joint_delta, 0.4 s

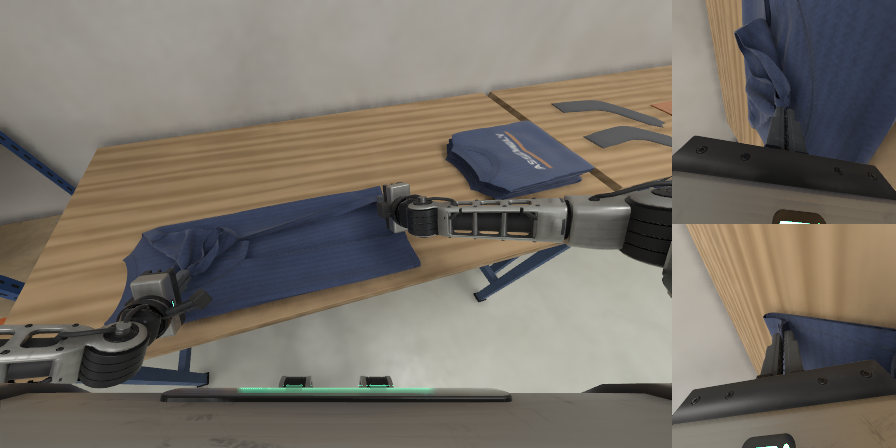R joints 64 40 -105 98 2 -45 1, 539 -127 832, 76 20 -61, -59 -16 -79, 4. L joints 52 78 -121 134 -29 -72 24, 310 332 839, 76 20 -62, -63 -2 -78, 2. Torso joints 452. Base. Head 0 54. Camera 113 0 1314, 58 0 -81, 0 -100 0

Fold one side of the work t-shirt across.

R505510499517505493497521 L501510491516491493499522
